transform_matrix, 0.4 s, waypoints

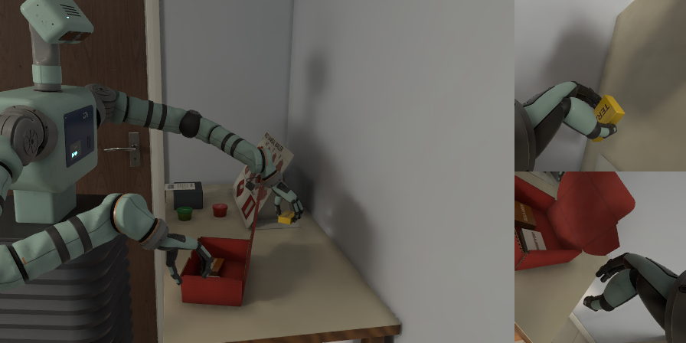R 406 -284 137, 20 -1 -98, 92 35 19, 40, tips 12 13 104, 18 66 105, 3 65 105. L 646 179 88, 7 15 -99, -90 44 0, 37, tips 13 -15 104, 18 -64 105, 3 -64 105. Base. Camera 529 -1098 610, 1 96 -28, 100 0 3
right matrix: -0.342 0.918 0.204 0.406 0.936 0.351 -0.011 -0.284 -0.082 0.187 -0.979 0.137; gripper: 0.040; thumb: 0.012 0.013 0.104; index: 0.018 0.066 0.105; middle: 0.003 0.065 0.105
left matrix: -0.431 -0.899 0.074 0.646 -0.886 0.438 0.155 0.179 -0.171 0.001 -0.985 0.088; gripper: 0.037; thumb: 0.013 -0.015 0.104; index: 0.018 -0.064 0.105; middle: 0.003 -0.064 0.105
base: 0.000 0.000 0.000

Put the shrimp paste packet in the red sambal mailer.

right matrix: -0.342 0.917 0.204 0.406 0.936 0.351 -0.012 -0.283 -0.083 0.187 -0.979 0.138; thumb: 0.013 0.013 0.104
left matrix: -0.382 -0.922 0.071 0.503 -0.905 0.388 0.172 0.176 -0.186 0.001 -0.983 0.109; gripper: 0.022; thumb: 0.013 -0.036 0.099; index: 0.017 -0.050 0.102; middle: 0.003 -0.057 0.103
